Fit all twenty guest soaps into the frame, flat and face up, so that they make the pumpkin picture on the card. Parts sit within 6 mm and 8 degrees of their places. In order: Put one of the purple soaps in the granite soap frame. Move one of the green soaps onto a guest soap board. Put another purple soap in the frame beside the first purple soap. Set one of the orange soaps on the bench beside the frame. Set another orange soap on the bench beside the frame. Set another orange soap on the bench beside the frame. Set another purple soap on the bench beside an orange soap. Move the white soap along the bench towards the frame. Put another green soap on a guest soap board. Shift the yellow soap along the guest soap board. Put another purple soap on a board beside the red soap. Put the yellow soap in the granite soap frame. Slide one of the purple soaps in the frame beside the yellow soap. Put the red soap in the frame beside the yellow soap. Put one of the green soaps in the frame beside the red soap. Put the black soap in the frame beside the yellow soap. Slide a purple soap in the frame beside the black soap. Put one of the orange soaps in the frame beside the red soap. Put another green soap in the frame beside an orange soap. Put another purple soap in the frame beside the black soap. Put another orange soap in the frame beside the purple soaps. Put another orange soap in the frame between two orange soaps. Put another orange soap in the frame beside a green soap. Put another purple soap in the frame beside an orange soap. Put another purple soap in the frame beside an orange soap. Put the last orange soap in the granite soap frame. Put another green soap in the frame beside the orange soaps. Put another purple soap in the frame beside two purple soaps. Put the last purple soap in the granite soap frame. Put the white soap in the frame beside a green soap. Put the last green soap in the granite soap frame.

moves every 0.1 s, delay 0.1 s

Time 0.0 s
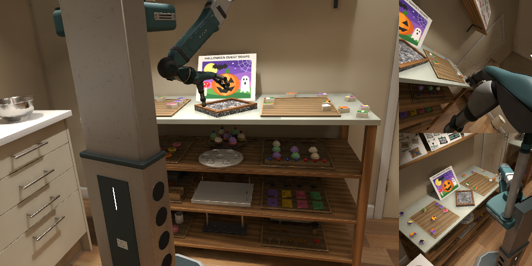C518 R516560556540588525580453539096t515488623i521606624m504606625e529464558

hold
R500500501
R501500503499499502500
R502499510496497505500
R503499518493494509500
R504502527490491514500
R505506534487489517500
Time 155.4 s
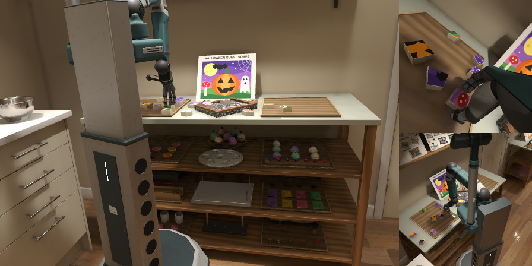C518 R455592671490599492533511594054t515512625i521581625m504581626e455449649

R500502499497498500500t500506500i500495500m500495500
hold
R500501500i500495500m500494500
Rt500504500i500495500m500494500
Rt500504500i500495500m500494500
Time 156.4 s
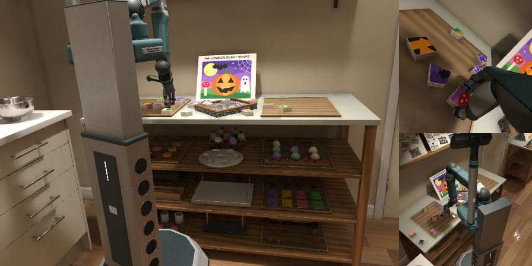C518 R455593671490599488531514594037t515519625i521571625m504571626e455449649

Rt500511499m500497499
R500499500t500509499i499496499
R500494500m500496499
R500487499t500507499
R502476498500500500500
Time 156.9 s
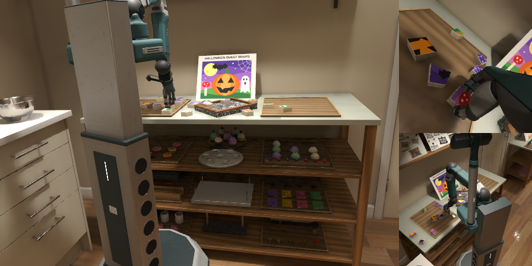C518 R455592671490599488531514594035t515521624i521571625m504571625e455448649

R505469496500501500500
R517476491500505500500
R531488486500509500500
R547496481500514500500
R560499477500517499500
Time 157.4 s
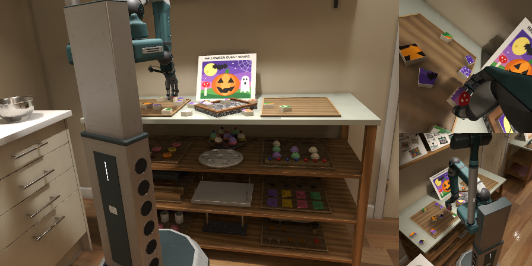C518 R462581667490599490538514592035t515521624i521571625m504571625e460437642

R566500474500519499500
R568501471500519499500
R568501470500519499500
R568500470500519499500
R561500472500516499500
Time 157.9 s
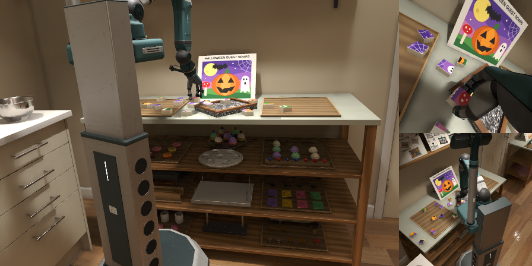C518 R495581653488599494567513573035t515521624i521571625m504571625e484437630

R550500476500512499500
R534500484499508499500
R519500491
R509500496500501499500
hold
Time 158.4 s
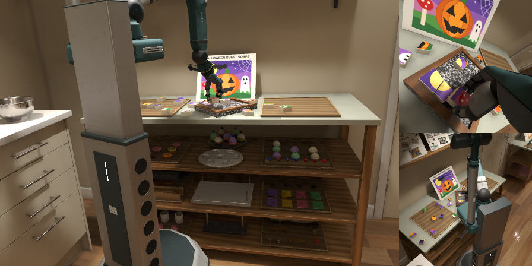C518 R516581643487599496580513559035t515521624i521571625m504571625e495438619

hold
hold
R499501499
R498503499499499500500
R499509499
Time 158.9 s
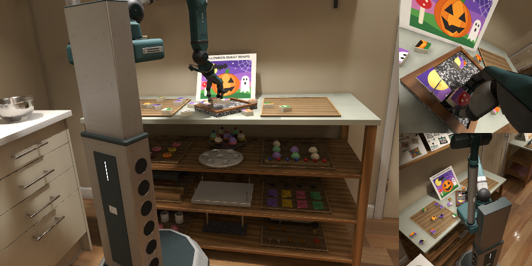C518 R517581642488599496580512558035t515521624i521571625m504571625e496438619

R500513500
R501513500
R500511501
R499506501
R498503501
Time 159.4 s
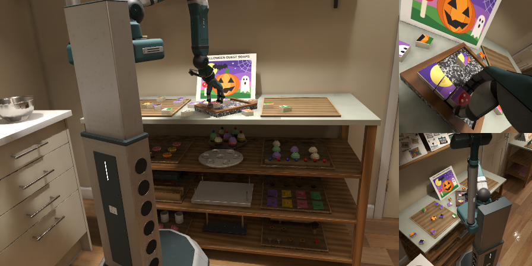C518 R517587643488599495580513559035t515521624i521571625m504571625e498443620

R497501501
R496500501501500500500
R497500501
R499501500
R500502500
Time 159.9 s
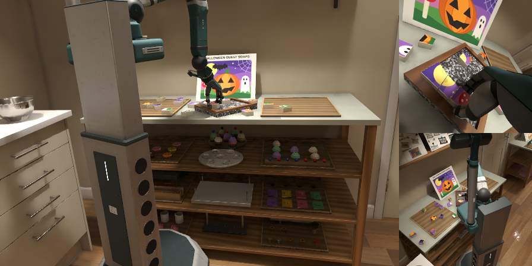C518 R516588643488599496580512559035t515521624i521571625m504571625e498444621

R500503500t499505499i500497500m500497499
R500503500t500502500i500499500m500499500
R500502499t500499500i500501500m500501500
R500501499t500497500i500503500m500503500
Rt500495500i500505500m500505500
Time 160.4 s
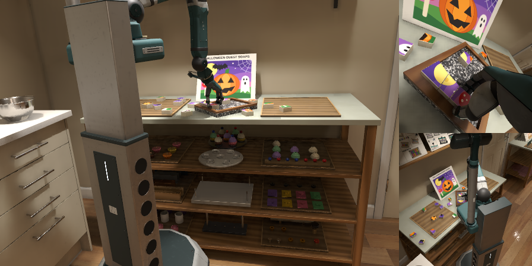C518 R516589643488599496580512559037t515520624i521572625m504572626e498446622

Rt500493500i500507500m500508500
Rt500496500
Rm500503500
hold
hold
R500495500
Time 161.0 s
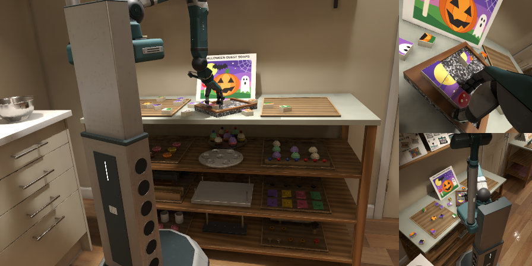C518 R516589643488599496580512559051t515514624i521580625m504580626e498446622

R500489501
R501483500
R505482499t500498500i500502500m500502500
R516489496499502500500
R529497493499505500500
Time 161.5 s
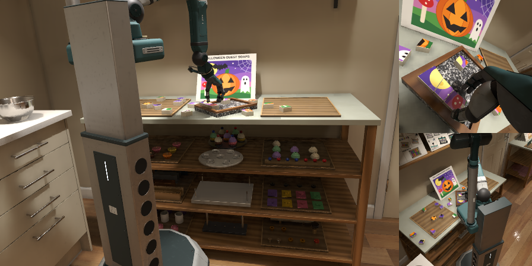C518 R518583643488599496580512559053t515513624i521581625m504581626e496440620

R545499491499507499500
R558498488499508499500
R564499486499508499500
R565500484498508499500
R566500483498507499500
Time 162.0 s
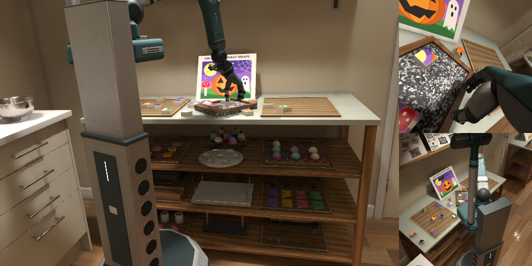C518 R545582637488599495587513547054t515512624i521582625m504582626e504442610

R567500483498506499500
R568500483499505499500
R568500484499505499500
R568502483499504499500
R565503483498503498500
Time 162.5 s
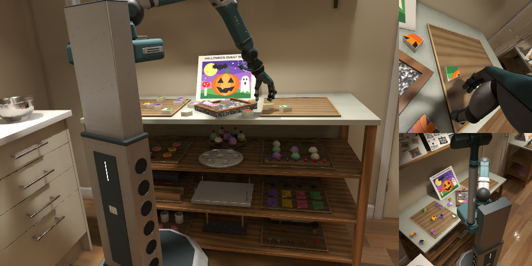C518 R582582628487599494592514536055t515512624i521582625m504582626e514453600

R558504485499503498500
R546505488499502499500
R529504492
R514502496
R506500498
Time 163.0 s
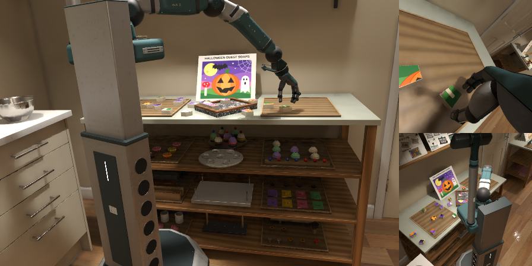C518 R606584621488599492593515533055t515512624i521582625m504582626e519473593

hold
hold
hold
R499500504
R497501508501500500500
R496507511
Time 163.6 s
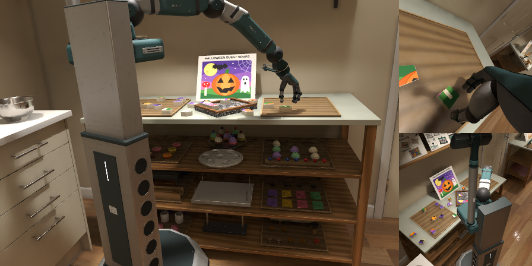C518 R607584621488599492593514533055t515512624i521582625m504582626e520475593

R495513513501501500500
R497518509501501500500
R499519504t500506500i500495500m500494500
R499514501500500500500
R500507500i500495500m500494500
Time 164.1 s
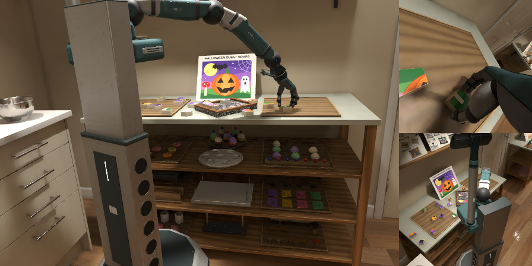C518 R605592626488599494594514532053t515513624i521581625m504580626e519482595

R500502500t500504500i500495500m500494500
Rt500504500i500495500m500494500
Rt500499500i500495500m500499500
Ri500498500m500500499
Rt500505499m500497499
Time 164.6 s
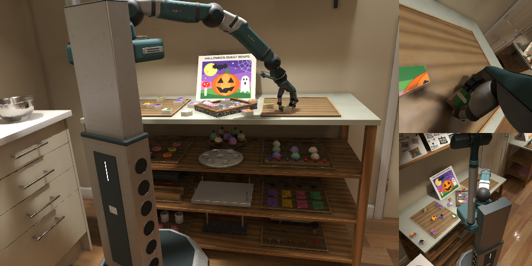C518 R605593626488599494594514533041t515517625i521573626m504573626e519484595

Rt501511499i500497499m500495499
Rm500496499
Ri500495499m500496499
R500499500t500508499
R500494500
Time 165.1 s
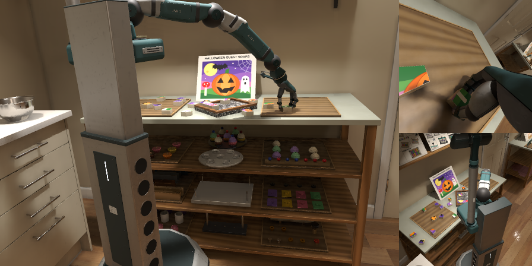C518 R605593626488599494594513533039t516519625i521573625m504573626e519484595

R500487500
R499476500
R495470500
R483476501500498500500
R468488503499497500500
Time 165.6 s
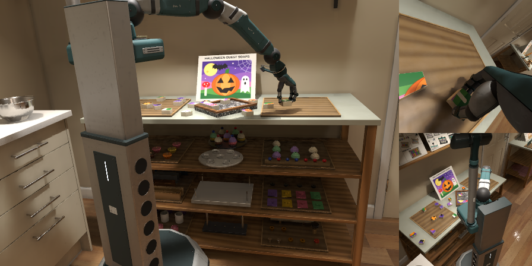C518 R605584626488599494594513533039t516519625i521573625m504573626e519473596

R452496504499496500500
R439499505499494500500
R433499506499493500500
R431498506499493500500
R430499506499492501500
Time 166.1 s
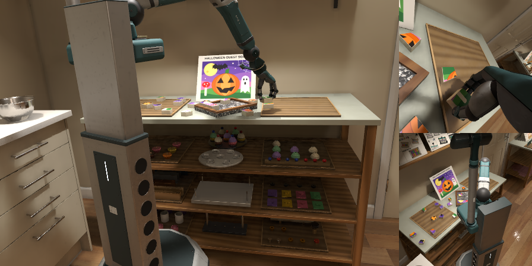C518 R578581628491599492590512541039t516519625i521573625m504573626e513451600

R429500507499491501500
R429501508499491500500
R431502507499490500500
R438502507499490500500
R449501507500492501500
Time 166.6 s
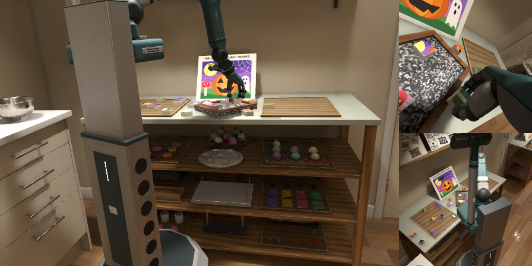C518 R540581632493599489582512556039t516519625i521573625m504573626e504439608

R466501506500495501500
R482501503500497501500
R492501502
hold
R500500501
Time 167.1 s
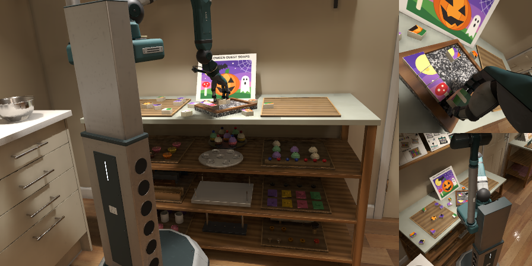C518 R524581634494599488577512563039t516519625i521573625m504573626e500437613

Rt499508499m501495499
hold
R499501500
R499502499500499500500
R499506499
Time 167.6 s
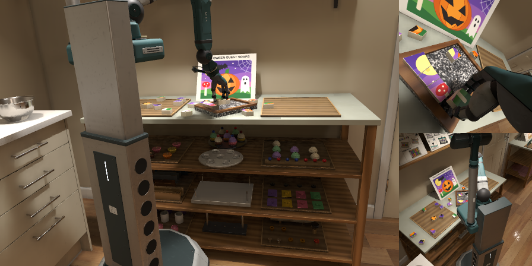C518 R524581634494599488577512563039t515518625i521572625m504573626e500438613

R499510499
R500510500500500500500
R500507500
R499504500
R499502501
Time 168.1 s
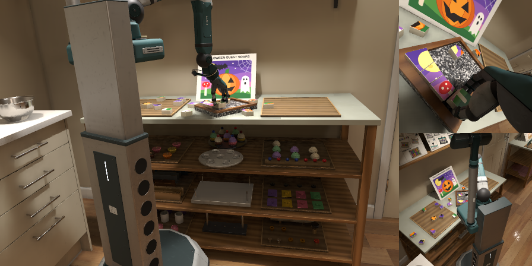C518 R524585634494599488576512563039t515518625i521572625m505573626e501442615

R499501501
R498501501
R498501501
R499503500
R499506500500500500500
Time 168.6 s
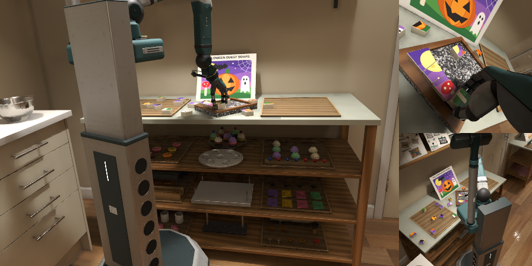C518 R523586634494599488576512563039t515518625i521572625m505573626e501443615

R499508499t501506499i500497500m500496499
R499506499t500502500i500499500m500499500
R499503499t500499500i500501500m500501500
Rt500497500i500503500m500503500
Rt500495500i500505500m500505500
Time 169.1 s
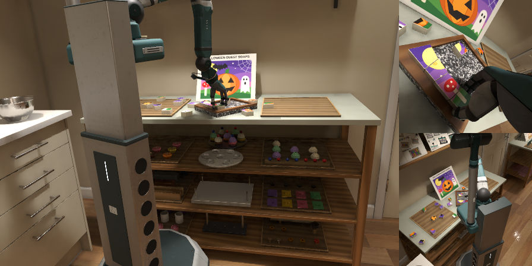C518 R523589634494599488576512563041t515517625i521573625m505573626e502445616

R500500500t500493500i500507500m500508500
Rt500496500
Rt500499500m500503500
hold
R500499500m500500499
R500494500
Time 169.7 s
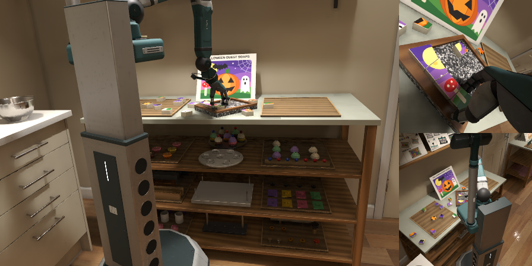C518 R522589634494599488576512563055t515512625i521581625m504582626e502445616

R499488500
R498480500
R496476502500499500500t500501500i500499500
R485483509501497500500i500501500m500499500
R473493517502495501500i500501500
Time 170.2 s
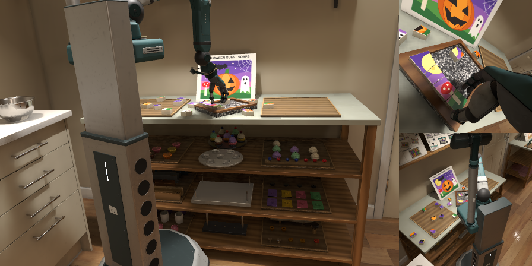C518 R522582634494599488576512564054t515512625i521581625m504582625e499438614

R459498527502492501500i500501500
R447499534503489502500
R440500537504488502500i500499500
R437500538504487503500
R437501540503486503500
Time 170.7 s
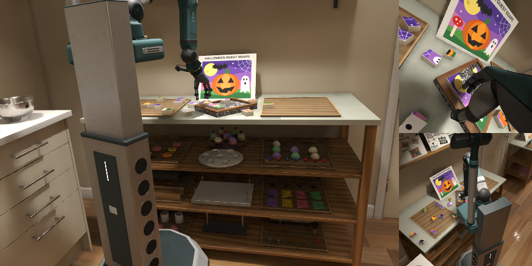C518 R502579647494599492566511574053t515513625i521581625m504581625e486436627

R437501540503487503500
R437501538503487504500
R436501535503487504500
R435501529503488504500
R433501524503488504500
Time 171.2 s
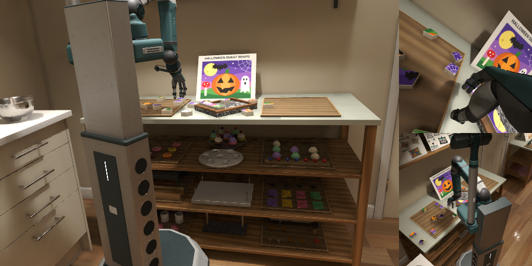C518 R470580668490599495545509589053t515513625i521581625m504581625e462437642

R432500521502489504500
R431500518502489505500
R430500513502489505500
R428500508501489505500
R426501503501489505500
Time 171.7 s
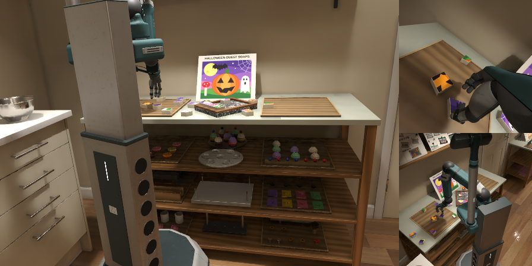C518 R432580681484599496522508597053t515513625i521581625m504581625e438439647

R425501501501489505500
R425501500500489505500
R426500500500490505500
R427499499500491505500
R429499498500491505500
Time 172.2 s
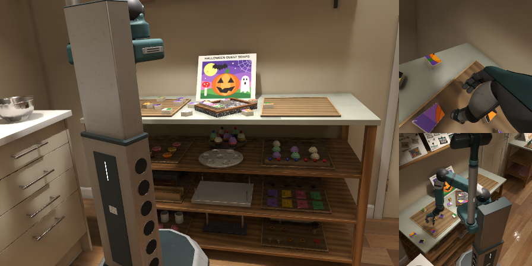C518 R393580682477597492501508600053t515513625i521581625m504581625e413441644

R436499498500493504500
R447500498499495504500
R465501499500497503500
R482500499500498502500
R492499499
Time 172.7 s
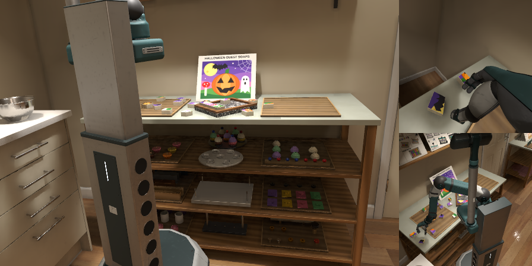C518 R364580682472595489489509599053t515513625i521581625m504581625e398444638

hold
hold
hold
R495501497500499500500
R489503493500498500500
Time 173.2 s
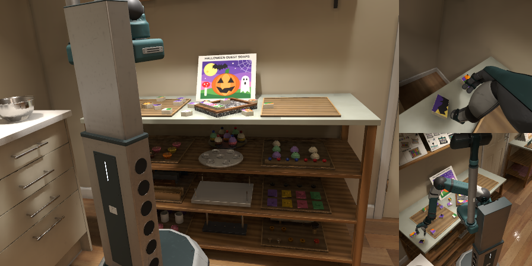C518 R361580682471595489488508599053t515513625i521581625m504581625e397445638

R481509489500496501500
R476515488500495501500
R482521491
R491524495
R497522498
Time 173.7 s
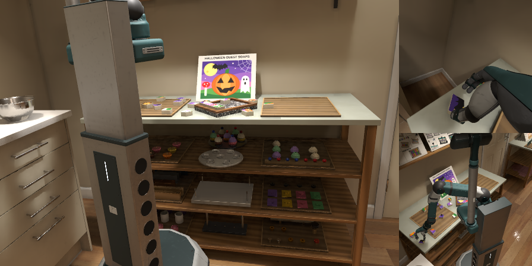C518 R352587678471595487482508598053t515513625i521581625m504581625e390451637

R500519499t500505500i500495500m500495500
R501512499
R501505500501500500500i500495500m500495500
R501502500t500505500i500495500m500495500
R500500500500500500500i500495500m500496500
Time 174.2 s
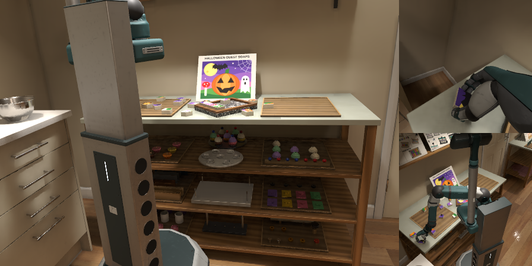C518 R351595677471595487482508598044t515517625i521576625m505576625e389459638

Rt500505500i500495500m500495500
Rt500502499i500499500m499500500
Rt500506498i500497499m500500499
R501500500t501509498i500496499m500499499
Ri500495499
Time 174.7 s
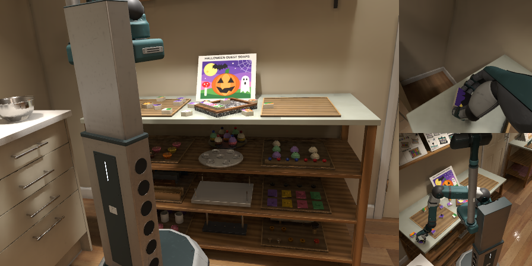C518 R351595677471595487482508598039t515519625i521573626m504573625e389459638

Rm500497500
R500499499
R500493499
R500485500
R502473500
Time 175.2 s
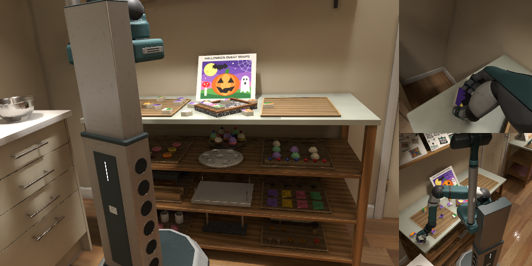C518 R351595677471595486482508598038t515520624i521573625m504573625e389458638

R506465500500501500500
R520472500500504500500
R536484499500507500500
R552492498500510501500
R564496497500513501500
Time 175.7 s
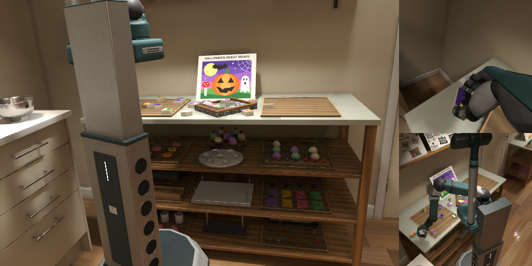C518 R360581677470595488487508599038t515520624i521573625m504573625e395444637

R571499496499515501500
R574500496499517501500
R575501497500518501500
R575503498500519500500
R576502498500519500500
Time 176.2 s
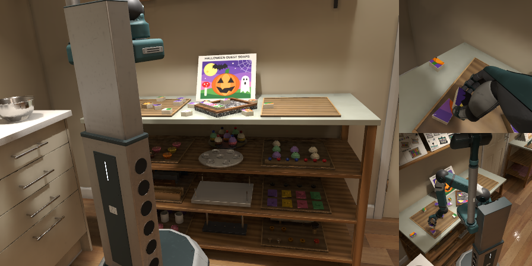C518 R397580674465594498517508598038t515520624i521573625m504573625e414441644

R576500497500520500500
R577500496500521500500
R577501496500522500500
R577501497501522500500
R576501497501522500500
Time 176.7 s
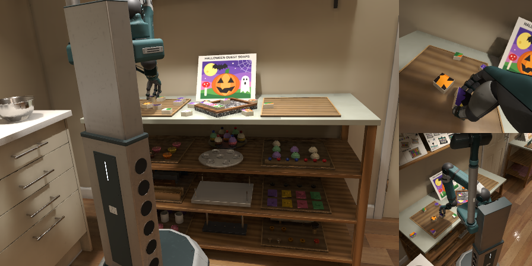C518 R436580672466593511552509585038t515520624i521573625m504573625e443442648

R575501495500521500500
R574501494500520500500
R575500495501520500500
R575500495501520500500
R576499496501519500500
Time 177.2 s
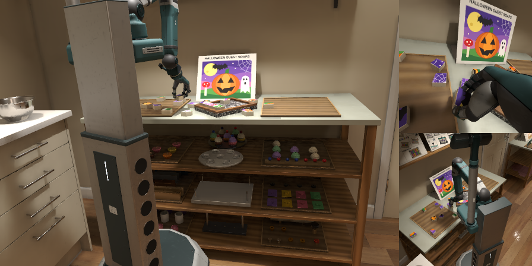C518 R471580670471593524578509562038t515520624i521573625m504573625e470442641

R576498497500517500500
R569498496500514500500
R557499495501511499500
R538500496501507499500t500507499i499494499m500497499
R520500497500504500500
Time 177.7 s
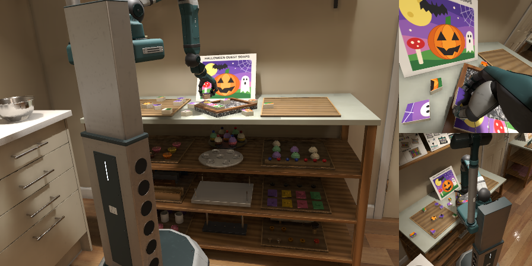C518 R511580668479592533594509533038t515520624i521573625m504573625e488442630

R509500498
hold
hold
hold
R500502501500499499500
